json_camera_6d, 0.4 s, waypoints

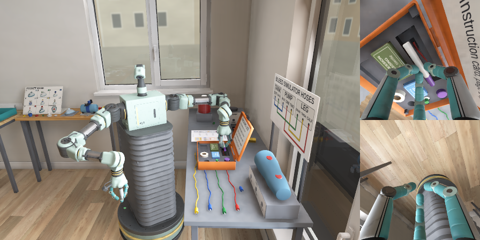R -321 420 1302, 3 94 35, -46 -30 84, 21, tips 0 -18 147, 16 9 147, -16 10 147. L 294 171 1631, 3 93 35, 100 -2 -5, 9, tips 0 17 147, 7 -7 144, -8 -7 144. Base. Camera 828, -3 -93 -35
{"right": {"position": [-0.321, 0.420, 1.302], "rotation": [-0.889, 0.188, -0.418, -0.458, -0.300, 0.837], "gripper": 0.021, "thumb": [0.000, -0.018, 0.147], "index": [0.016, 0.009, 0.147], "middle": [-0.016, 0.010, 0.147]}, "left": {"position": [0.294, 0.171, 1.631], "rotation": [0.043, -0.356, 0.934, 0.999, -0.016, -0.052], "gripper": 0.009, "thumb": [0.000, 0.017, 0.147], "index": [0.007, -0.007, 0.144], "middle": [-0.008, -0.007, 0.144]}, "base": [0.000, 0.000, 0.000]}

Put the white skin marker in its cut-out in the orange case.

{"right": {"position": [-0.320, 0.420, 1.303], "rotation": [-0.889, 0.187, -0.419, -0.458, -0.300, 0.837], "gripper": 0.021, "thumb": [0.000, -0.018, 0.147], "index": [0.016, 0.009, 0.147], "middle": [-0.016, 0.009, 0.147]}, "left": {"position": [0.299, 0.180, 1.630], "rotation": [0.048, -0.355, 0.934, 0.998, -0.014, -0.057], "gripper": 0.000, "thumb": [0.000, 0.011, 0.144], "index": [0.004, -0.002, 0.142], "middle": [-0.006, -0.004, 0.142]}, "base": [0.000, 0.000, 0.000]}
